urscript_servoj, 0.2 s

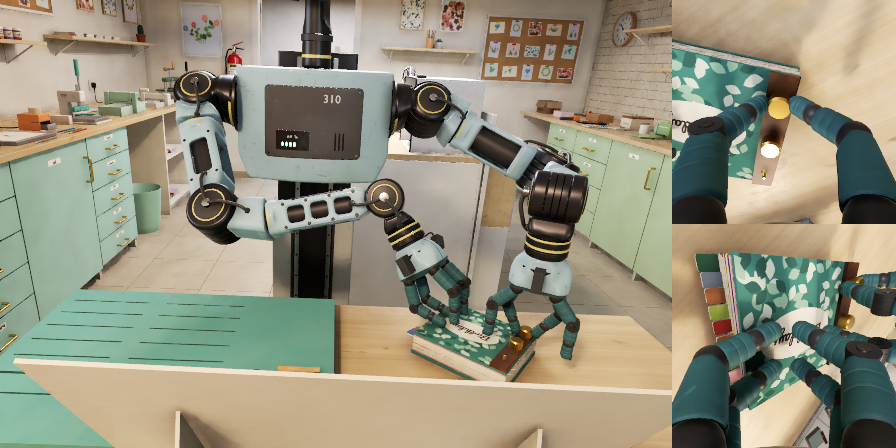R joints 44 -10 -76 87 21 -71 33, 394 248 54, 39 51 -77, 47 61 64, 7, tips 19 -9 129, 19 14 131, -19 14 131, -19 -9 129. L joints 32 62 -32 104 -112 98 88, 447 357 57, 0 0 -100, 49 87 0, 13, tips 19 10 131, 19 -19 134, -19 -56 131, -19 56 131. Torso joints 684. Base. Camera 1062 40 441, -94 2 -33, 0 100 4
servoj([0.7735, -0.1718, -1.3271, 1.5220, 0.3645, -1.2333, 0.5817]) # right
rq_move(239) # right
set_thumb([0.019, -0.009, 0.129]) # right
set_index([0.019, 0.014, 0.131]) # right
set_middle([-0.019, 0.014, 0.131]) # right
set_ring([-0.019, -0.009, 0.129]) # right
servoj([0.5531, 1.0851, -0.5566, 1.8196, -1.9576, 1.7118, 1.5438]) # left
rq_move(225) # left
set_thumb([0.019, 0.010, 0.131]) # left
set_index([0.019, -0.019, 0.134]) # left
set_middle([-0.019, -0.056, 0.131]) # left
set_ring([-0.019, 0.056, 0.131]) # left
set_torso([0.684])
set_base([0.000, 0.000, 0.0000])

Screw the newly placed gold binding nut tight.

servoj([0.7707, -0.1717, -1.3321, 1.5125, 0.3568, -1.2248, 0.5838]) # right
rq_move(227) # right
set_thumb([0.019, -0.015, 0.131]) # right
set_ring([-0.019, -0.014, 0.130]) # right
servoj([0.5652, 1.0922, -0.5798, 1.8380, -1.9554, 1.7075, 1.3746]) # left
rq_move(255) # left
set_thumb([0.019, -0.005, 0.124]) # left
set_index([0.019, -0.009, 0.132]) # left
set_base([0.000, 0.000, 0.0002])
